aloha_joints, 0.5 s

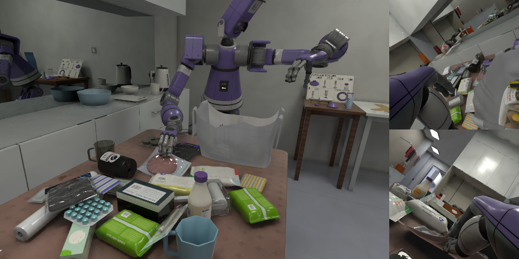R joints 38 26 -27 81 -50 -22 83, 637 -230 52, 68 -3 -73, 73 -3 68, 4, tips 18 33 126, 21 53 126, 4 52 126, -13 56 122. L joints 114 67 -76 84 126 -67 -48, 542 272 365, 12 -23 -97, -46 85 -26, 83, tips 15 2 125, 21 -96 125, 3 -96 125, -13 -96 122. Torso joints 447. Base. Camera 1536 -50 465, -95 -8 -31, -9 100 4
[1.994, 1.167, -1.332, 1.475, 2.191, -1.161, -0.835, 0.86, 0.015, 0.002, 0.125, 0.021, -0.096, 0.125, 0.003, -0.096, 0.125, -0.013, -0.096, 0.122, 0.669, 0.453, -0.469, 1.410, -0.871, -0.384, 1.443, 0.04, 0.018, 0.033, 0.126, 0.021, 0.053, 0.126, 0.004, 0.052, 0.126, -0.013, 0.056, 0.122, 0.447, 0.000, 0.000, 0.000]

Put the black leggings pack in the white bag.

[1.994, 1.166, -1.331, 1.474, 2.192, -1.161, -0.836, 0.87, 0.015, 0.002, 0.125, 0.021, -0.096, 0.125, 0.004, -0.096, 0.125, -0.013, -0.096, 0.122, 0.670, 0.455, -0.470, 1.411, -0.869, -0.383, 1.442, 0.43, 0.015, 0.018, 0.125, 0.021, 0.075, 0.125, 0.004, 0.074, 0.125, -0.013, 0.075, 0.122, 0.447, 0.000, 0.000, 0.000]
